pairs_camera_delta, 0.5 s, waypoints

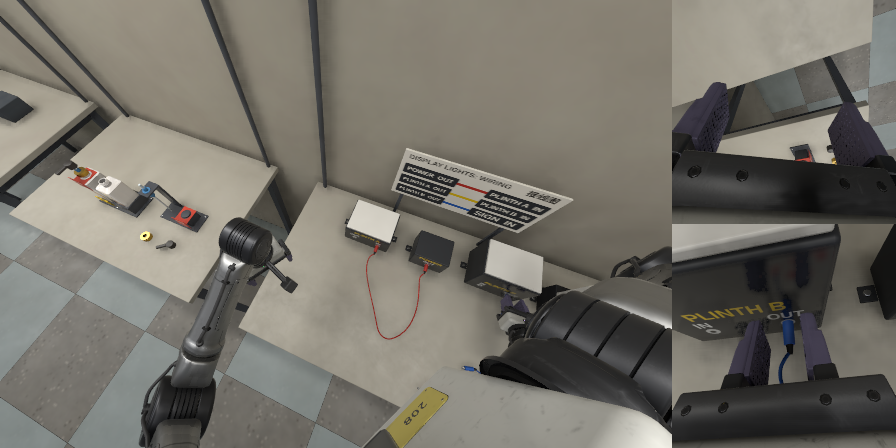R 563 253 774, 32 -51 80, 93 33 -16, 31. L -170 107 620, 0 43 90, -80 54 -26, 94. Base. Camera 1699, 0 -43 -90

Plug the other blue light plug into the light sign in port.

R: position x=-22 y=+37 z=-51 rotation rx=-0.2 ry=-13.5 rz=-28.2 | L: position x=+0 y=+0 z=+0
